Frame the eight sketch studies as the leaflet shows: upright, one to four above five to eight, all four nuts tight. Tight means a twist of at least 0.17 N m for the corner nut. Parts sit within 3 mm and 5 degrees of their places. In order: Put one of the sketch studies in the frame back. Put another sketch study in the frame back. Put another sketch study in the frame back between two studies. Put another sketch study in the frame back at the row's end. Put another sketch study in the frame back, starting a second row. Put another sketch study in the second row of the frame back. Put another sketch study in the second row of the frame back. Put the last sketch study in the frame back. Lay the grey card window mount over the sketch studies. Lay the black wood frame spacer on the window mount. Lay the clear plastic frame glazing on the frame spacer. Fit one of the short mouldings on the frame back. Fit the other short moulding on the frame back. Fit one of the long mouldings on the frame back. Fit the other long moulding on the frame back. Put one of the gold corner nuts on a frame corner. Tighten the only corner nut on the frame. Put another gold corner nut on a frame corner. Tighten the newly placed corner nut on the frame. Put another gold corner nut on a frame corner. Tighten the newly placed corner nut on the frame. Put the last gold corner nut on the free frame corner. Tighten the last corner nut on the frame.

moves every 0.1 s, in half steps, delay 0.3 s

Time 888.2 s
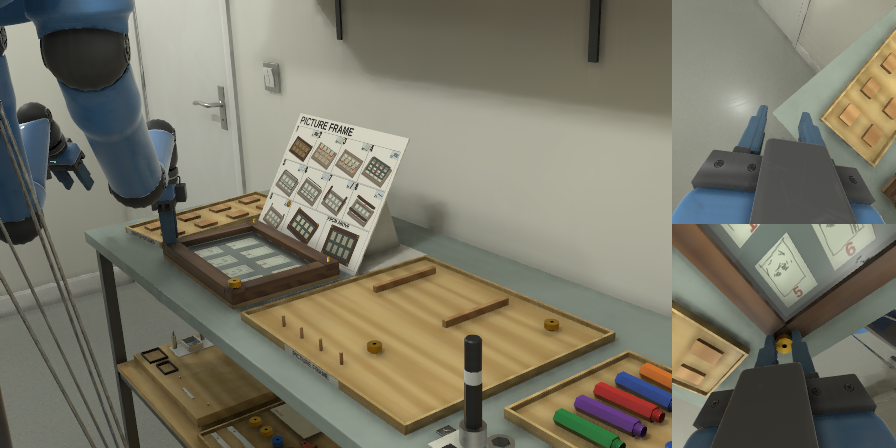C518 R401642670501600499498499400024e408586590 L336623725516582555596500472046e338611623

R498496502502594500500
R498496502502576500500
R498496502502554500500
R498496502502528500500
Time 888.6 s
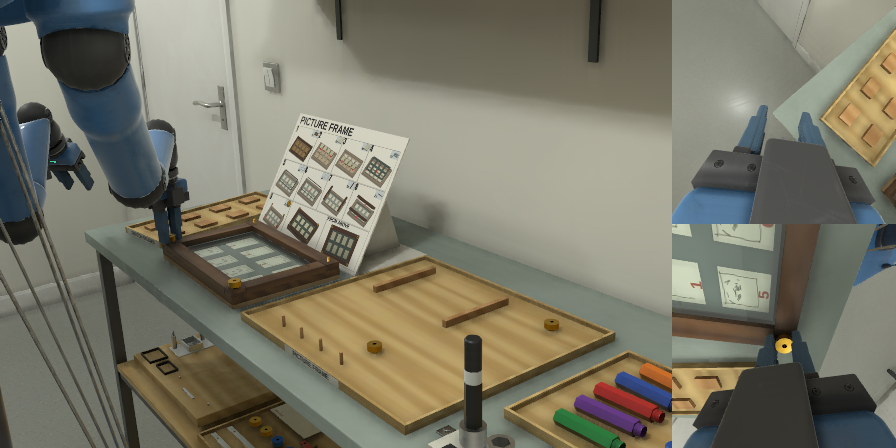C518 R400642670500600499431500428024e408586590 L336623725516582555596500472046e338611623

hold
hold
R500500500500500500500
hold
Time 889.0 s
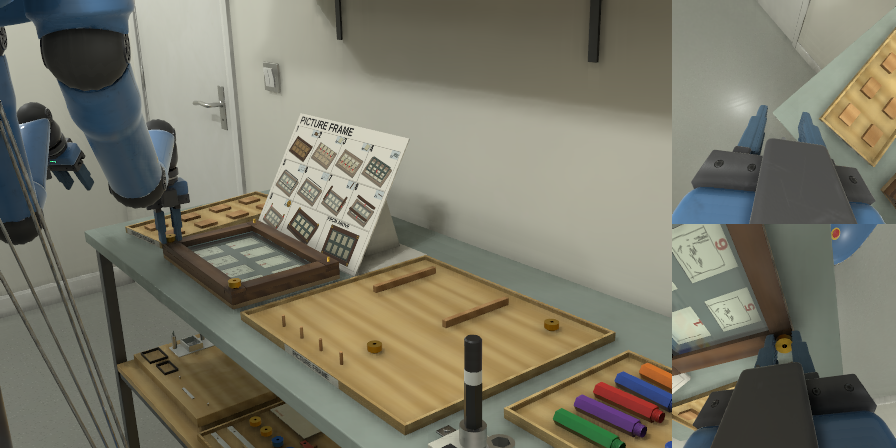C518 R400642670500600499411500455024e408586590 L336623725516582555596500472046e338611623

hold
hold
R500500500500500500500
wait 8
R500500500500500500514
R500500500500500500509
hold
hold
hold
hold
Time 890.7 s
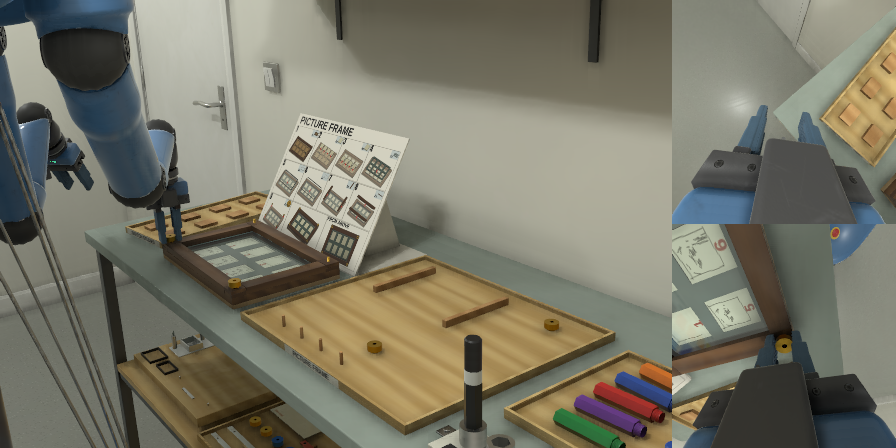C518 R400642670500600499410500456024e408586591 L336623725516582555596500472046e338611623

R500498500500492500500
R500496500502478500500
R500496500502456500500
R500498498500426500500
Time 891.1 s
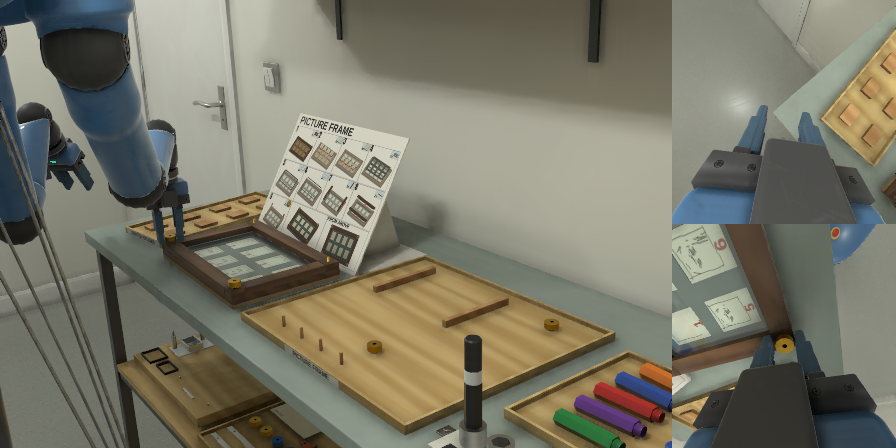C518 R400642670500600499411500455033e408586591 L336623725516582555596500472046e338611623

R500500500498408500500
R500500500500402500500
R500498500500400500500
R500500498500402500500
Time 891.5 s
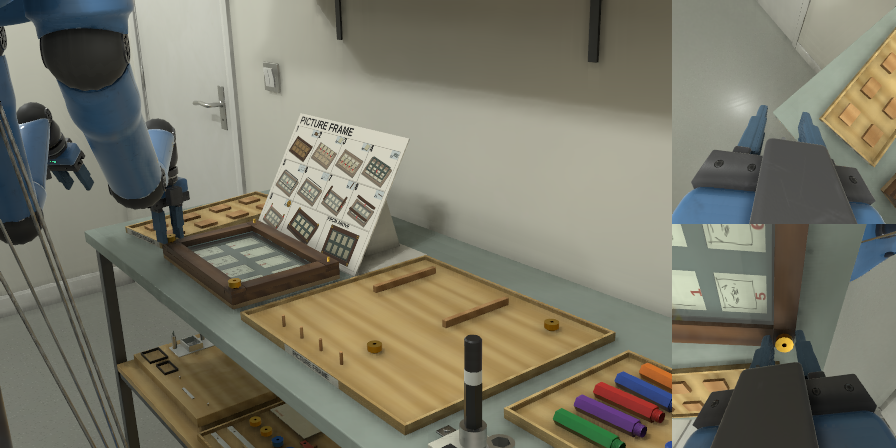C518 R400642670500600500438500422033e408586590 L336623725516582555596500472046e338611623

R500498500500402500500
R502500500500402498500
R502500502500402498500
R500500500498402500500
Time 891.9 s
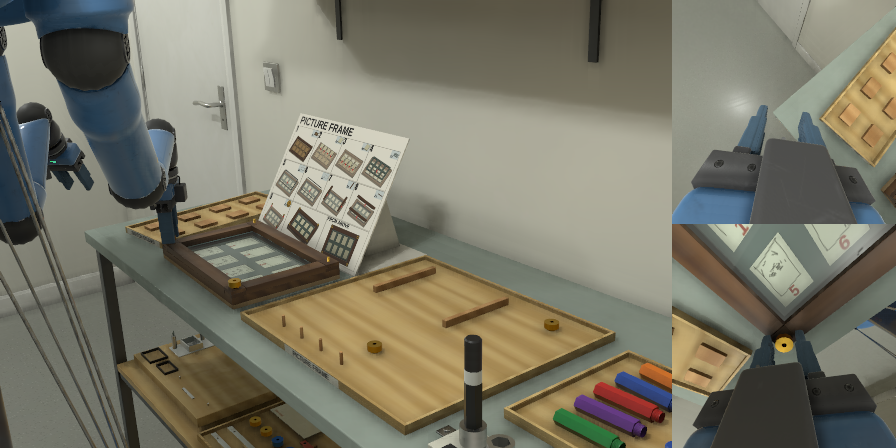C518 R401642670500600500509500400033e408586590 L336623725516582555596500472046e338611623

R498498500498402500500
R498500500500400500500
R500500500500400500500
R500500500500402500500
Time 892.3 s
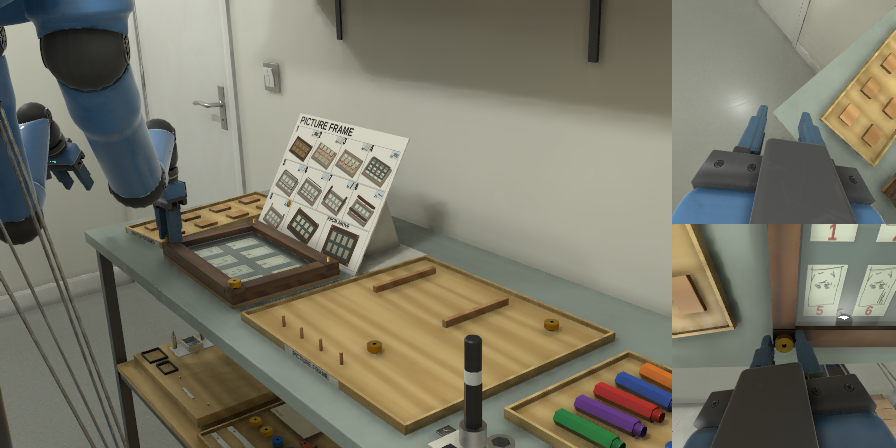C518 R401642670501600500575499434033e408586591 L336623725516582555596500472046e338611623

R500498500500402500500
R500500498500402500500
R500500498500402500500
R500498498500402500500
